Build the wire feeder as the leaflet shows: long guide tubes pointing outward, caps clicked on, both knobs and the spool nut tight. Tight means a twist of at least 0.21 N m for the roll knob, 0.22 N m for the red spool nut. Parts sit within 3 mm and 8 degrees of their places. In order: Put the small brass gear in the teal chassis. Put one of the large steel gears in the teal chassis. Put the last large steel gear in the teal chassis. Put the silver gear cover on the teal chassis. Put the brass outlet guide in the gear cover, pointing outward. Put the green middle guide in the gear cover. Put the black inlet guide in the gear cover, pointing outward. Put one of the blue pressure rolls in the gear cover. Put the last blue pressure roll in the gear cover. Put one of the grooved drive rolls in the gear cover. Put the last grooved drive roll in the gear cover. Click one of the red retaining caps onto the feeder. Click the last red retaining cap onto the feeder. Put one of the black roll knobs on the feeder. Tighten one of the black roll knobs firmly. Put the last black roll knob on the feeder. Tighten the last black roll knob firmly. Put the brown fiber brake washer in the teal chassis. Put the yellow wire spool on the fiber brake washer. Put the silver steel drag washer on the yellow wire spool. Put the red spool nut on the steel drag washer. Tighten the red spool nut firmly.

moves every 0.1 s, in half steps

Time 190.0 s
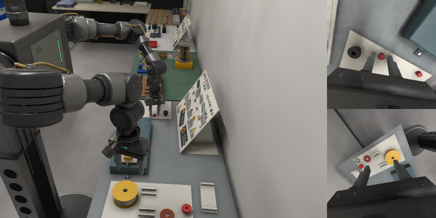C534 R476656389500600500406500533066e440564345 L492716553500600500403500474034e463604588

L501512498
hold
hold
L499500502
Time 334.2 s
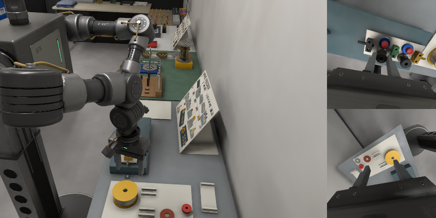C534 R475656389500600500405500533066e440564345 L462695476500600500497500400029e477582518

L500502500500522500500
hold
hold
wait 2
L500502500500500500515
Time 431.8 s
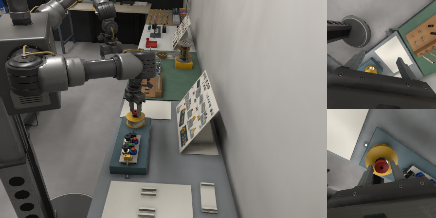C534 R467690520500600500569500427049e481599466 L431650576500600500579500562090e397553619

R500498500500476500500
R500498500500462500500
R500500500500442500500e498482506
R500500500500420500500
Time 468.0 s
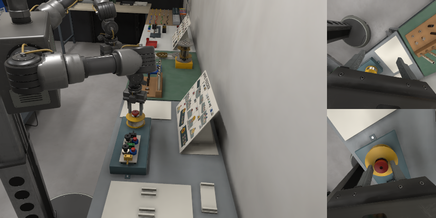C534 R467691520500600500599500484049e480595467 L431650576500600500579500562090e398553619

R498500499500398500500
R500498500500400500500e495470511
R500500500500400500500
R500500500500398500500
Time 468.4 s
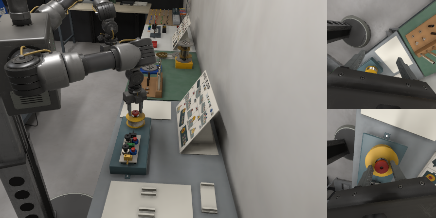C534 R467691520500600500588500547049e479590469 L431651576500600500579500562090e397554619

R500498500500398500500e490470513
R501500498500398500500
R501498498500400500500e496486505
R500498500500400500500e503504497
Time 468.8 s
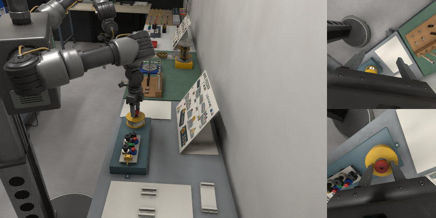C534 R467691520500600500532500595049e477585471 L431650576500600500579500562090e397553619

R500500500500398500500
R500502500500398500500e500504500
R500498500500398500500
R500500500500400500500e500502500
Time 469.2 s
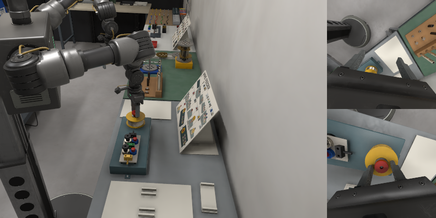C534 R468691520500600500450500586049e477584471 L432650576500600500579500562090e397553619

R498500499500400500500e503504497
R501500498500398500500e504504495
R500500500500398500500e500504500
R500500500500398500500
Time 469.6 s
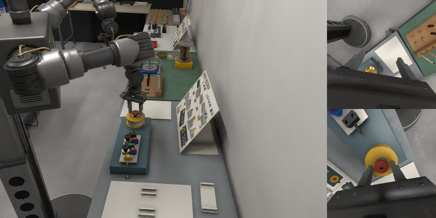C534 R468691520500600500404500529049e478585471 L432650576500600500579500562090e397553619

R500500500500398500500e500498500
R498502499500398500500e501504498
R500500500500398500500e501504498
R500498500500396500500e500500500
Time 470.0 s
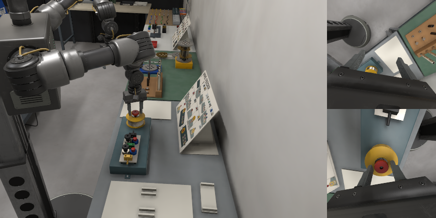C534 R468691520500600500411500455049e478585471 L431650576500600500579500562090e397554619

R501498498500400500500e500500500
R500500500500400500500e500500500
R500502500500400500500e500500500
R498500499500398500500
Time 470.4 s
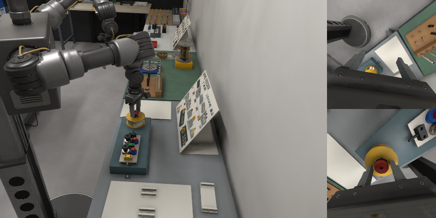C534 R468691520500600500466501406049e478585471 L432650576500600500579500562090e397554619

R500498500498410499500
R498500499498430499500
R500498500500456500500
R501498498500480500500
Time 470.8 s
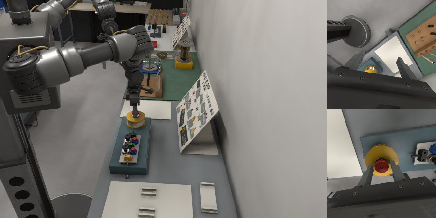C534 R468691520501600500510500400049e476581473 L431650576500600500579500562090e397553619

R501500498
hold
hold
hold
R500500500500500500460
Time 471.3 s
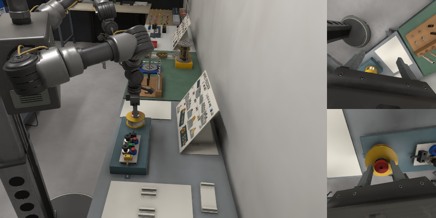C534 R468691520501600500511500401049e476581474 L431650576500600500579500562090e397553619

R500500500500500500460
R500500500500500500460
R500500500500500500463
hold
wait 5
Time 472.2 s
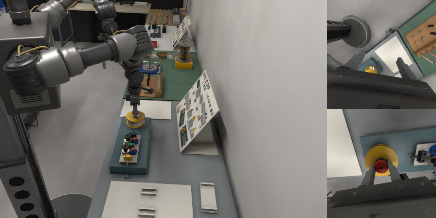C534 R468691520501600500511500401036e476581474 L431650576500600500579500562090e397553619

R500500500500516500500
R500500500500532500500
R500500500502550501500
R500500500502562501500
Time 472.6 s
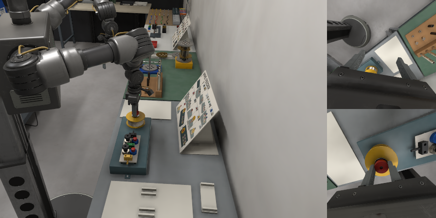C534 R468691520500600500483500401036e477583473 L431650576500600500579500562090e397553619

R500500500502570501500
R500500500502570501500
R500500500502570501500
R500500500502570501500
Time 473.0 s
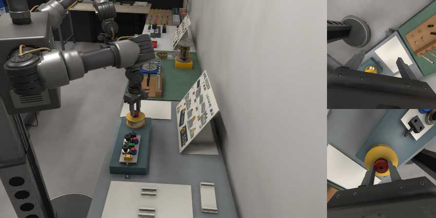C534 R468691520500600499442500419036e478587471 L431650576500600500579500562090e397553619

R500500500502572501500
R500500500502572501500
R500500500501570498500
R500500500501570498500
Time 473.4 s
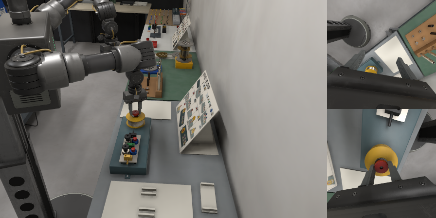C534 R468691520500600500406500466036e479591469 L432650576500600500579500562090e397553619

R500500500501570498500
R500500500501570498500
R500500500501570498500
R500500500501570498500
